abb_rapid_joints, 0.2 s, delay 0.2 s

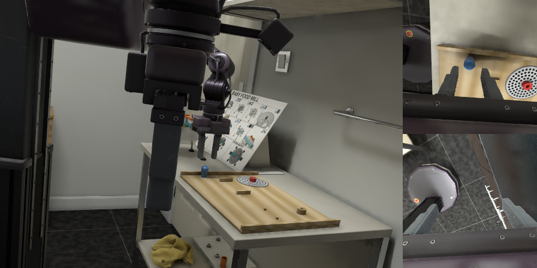R joints 30 129 -57 144 -52 5 117, 212 -403 250, 0 0 -100, 0 -100 0, 110. L joints 56 84 -92 111 -56 -15 46, 317 392 82, 0 0 -100, 92 40 0, 38. Torso joints 829. Base. Camera 222 -759 360, 6 98 -18, 99 -3 13
T_ROB_R: MoveAbsJ [29.8,129.0,-57.2,143.7,-51.8,4.9,117.1], vmax, fine, tool0;
T_ROB_R: g_MoveTo 110.0;
T_ROB_L: MoveAbsJ [55.6,84.2,-92.0,111.0,-56.5,-15.5,45.6], vmax, fine, tool0;
T_ROB_L: g_MoveTo 37.9;
Set_torso [829.2];
Set_base [0.0,0.0,0.0];

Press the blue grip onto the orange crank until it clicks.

T_ROB_L: MoveAbsJ [54.1,82.9,-92.8,109.2,-54.2,-15.9,44.7], vmax, fine, tool0;
Set_base [-0.1,0.1,0.0];
